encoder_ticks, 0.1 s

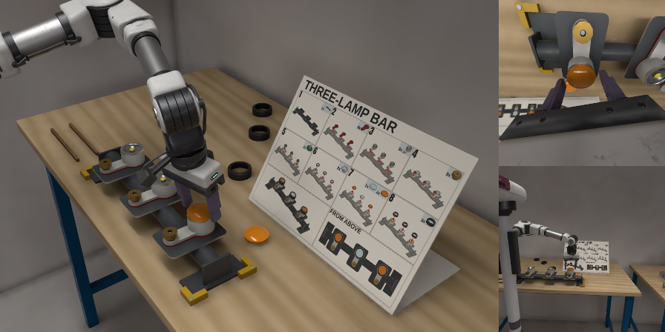R joints 0 104 99 106 87 84 60, 576 -375 107, 17 6 -98, -25 97 1, 64. Torso joints 683. Base. Camera 179 -1072 711, 50 68 -54, 80 -59 -1
2052,3233,3174,3256,3042,2998,2728,64,683,0,0,2048

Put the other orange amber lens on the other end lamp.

2047,3239,3163,3253,3027,3004,2737,64,683,0,0,2048
